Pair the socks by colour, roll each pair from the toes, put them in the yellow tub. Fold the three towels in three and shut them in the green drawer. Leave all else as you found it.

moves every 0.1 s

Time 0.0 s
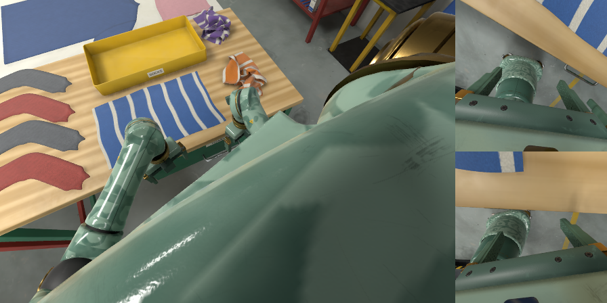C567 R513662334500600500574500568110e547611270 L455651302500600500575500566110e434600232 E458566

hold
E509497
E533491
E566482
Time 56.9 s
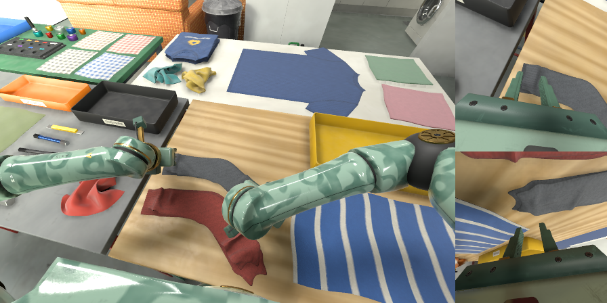C552 R532623307537581545424499565033e581560293 L453621343502580560600501496033e384569286 E510552

R535489496492505510500 L490482498490502501500
R538490496491506511500 L489483498488502501500
R539492496490506512500e556504463 L489485498487502501500
R540493497490506512500e553505457 L488486498486502501500
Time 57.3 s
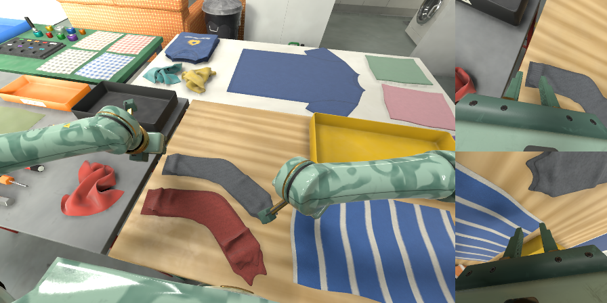C552 R546619306527591533429496570033e606560280 L449615342503588548600501492033e381562287 E510552

R537494497491506511500 L489487497487502501500
R534495497492505510500 L489489498489502501500
R528497497493504508500 L491492498491502501500
R521498497495504506500 L494494498493502500500
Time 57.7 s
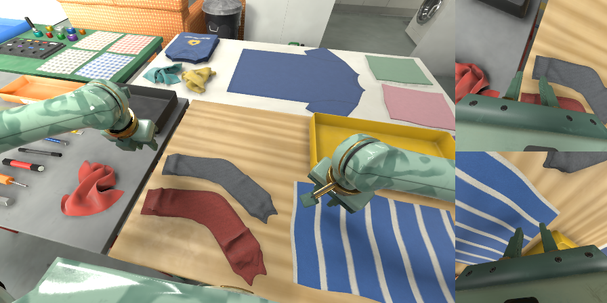C552 R563616304512598517436494577033e622558264 L444609341503595530599501488033e379557288 E510552

R511499499498502503500 L497497499496501500500
L498499500
R500499500500500500500
hold
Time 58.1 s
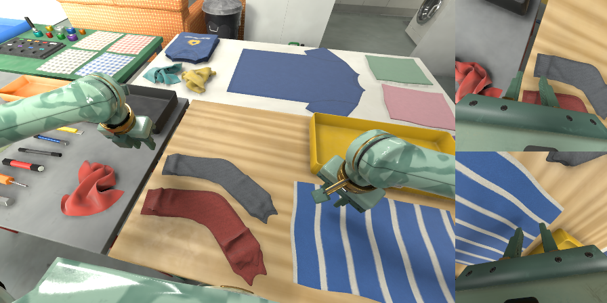C552 R566616304509598515438494578033e624557261 L443609341503596526599500487033e379556288 E510552

R501500499 L502500499500500500504
R507499498499502501500 L509500497499501501500
R513498496498503501500 L518500495497503502497
R518497494498504501500 L526500492496505503500
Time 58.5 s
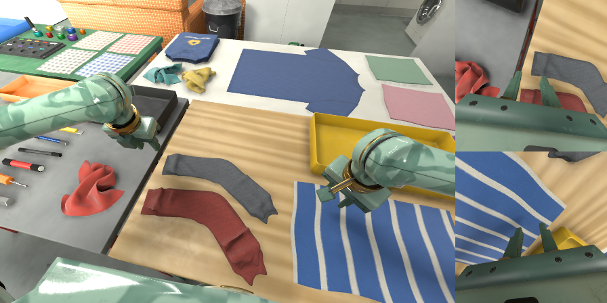C552 R569616303509599513440495580033e626556259 L447609340502597524599501485034e382557291 E510552

R520496493498504502500 L529501490496506504500
R522496492497505503500 L533501489496507505500
R523496492497506503500 L536501488496507505500
R524496492497506502500 L538502487495507505500
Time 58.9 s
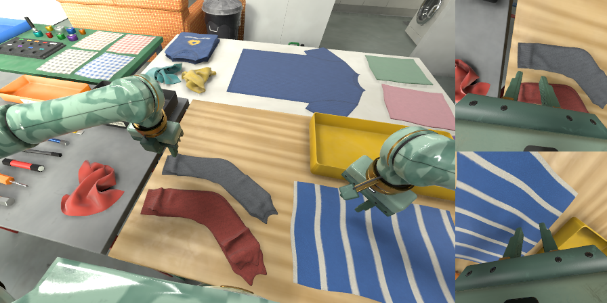C552 R578614300506599509446496584033e631553249 L461609335497598518597507475034e394560301 E510552

R524496492496506502500 L539502486495508504500
R523496492496506503500 L539502486495508504500
R522495492497506503500 L539502485495508505500
R520496492497507502500 L538502485495508505500
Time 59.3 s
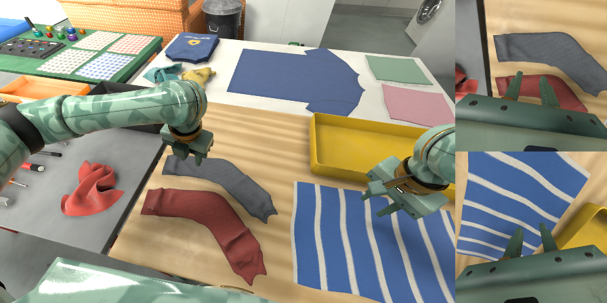C552 R589612296502600503455498589033e635549240 L478610328492599511592512463034e411560312 E510552

R518497492497506502500 L537503485495508504500
R516497494498506502500 L537504485497508503500
R515496494499507501500 L538506484498509501500
R514496494499508500500 L540510481499511500500e538514501
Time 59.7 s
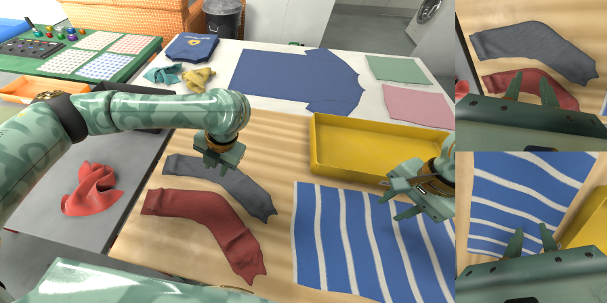C552 R596611293500600500464500593033e636547234 L495613322488599507586514451034e429560317 E510552

R514497494500509500500 L543515478500512499500
R513497494500509500500 L544518477500512499500
R513497493500508500500 L542520476500512499500
R511497494500508500500 L539521477500511499500e535522487
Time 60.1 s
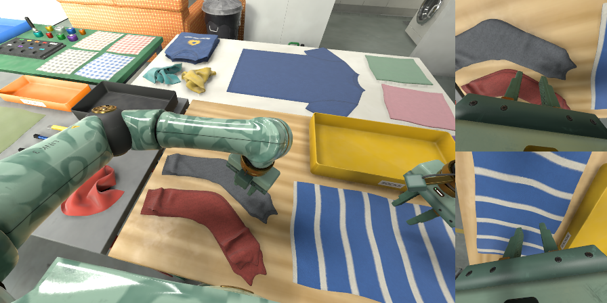C552 R602610291500600500477500597033e637544228 L514621311489599509575514435034e448567315 E510552

R509497495500507500500 L534520479500510498500e531523485
R507498497500505499500 L526519484500508498500
R505499498500504499500 L518517489500505499500
R502499499500502500500 L510514494
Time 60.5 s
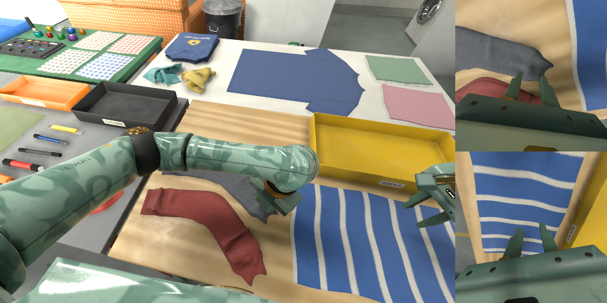C552 R606609289500600500485500599033e637543225 L526629304491599509567513427034e459575309 E510552

L503512497500501499500
L500511499
L499511500
L499510500
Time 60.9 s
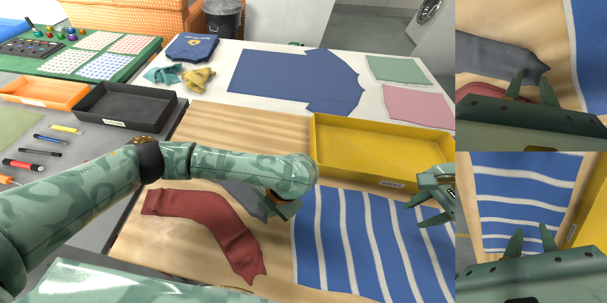C552 R606609289500600500486500599033e638543225 L527633303492599509566512426034e460579307 E510552

L500509499
L500508500
L500507500
L500505500
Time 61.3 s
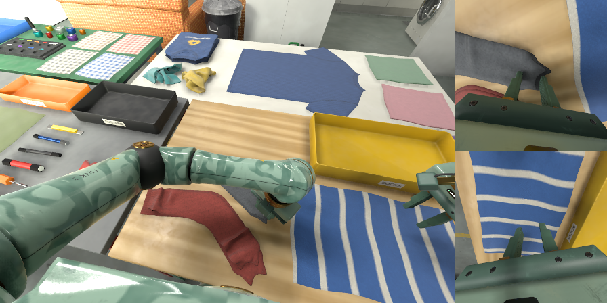C552 R606609289500600500486500599033e638543225 L527638303492599509566512426034e459581306 E510552

hold
L499504500
hold
hold
L498503501500500501489
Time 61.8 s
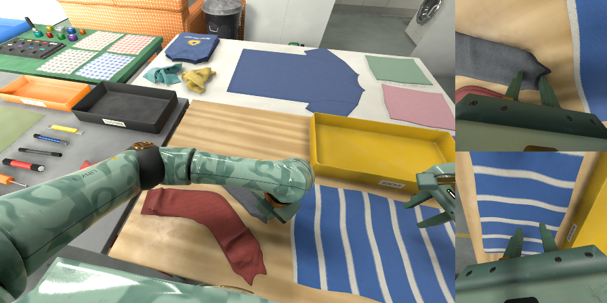C552 R606609289500600500486500599033e638543225 L527638304493599509566512426033e459581306 E510552

L497503502
L498502502
hold
L498502501
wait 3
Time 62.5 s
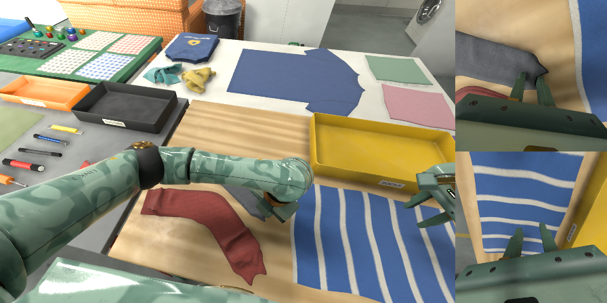C552 R606609289500600500486500599033e638543225 L527638304492599509566512426023e459581306 E510552

L497502502500500500490
L496502503
hold
L498502501501500501497
